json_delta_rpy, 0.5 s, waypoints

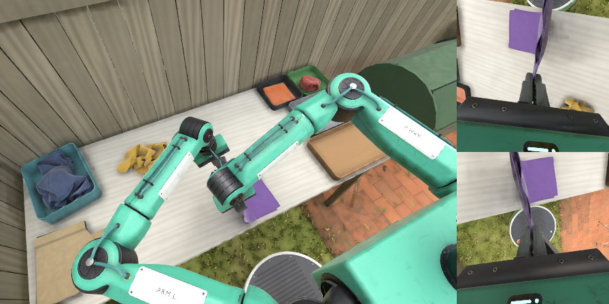R 407 186 332, 7 -28 -96, 0 -96 28, 3. L 559 189 333, -7 -28 -96, 0 96 -28, 3. Base. Camera 181 355 1067, 47 -25 -85, -44 -90 2

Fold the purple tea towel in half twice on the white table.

{"right": {"position": {"x": 0.6, "y": 4.5, "z": -21.4}, "rotation": {"roll": 1.2, "pitch": -0.2, "yaw": 0.0}, "grip": 0.02}, "left": {"position": {"x": -0.4, "y": 3.6, "z": -21.5}, "rotation": {"roll": 1.2, "pitch": -0.1, "yaw": 0.0}, "grip": 0.02}, "base": {"forward": 0.1, "left": 0.0, "turn_left": 0.0}}
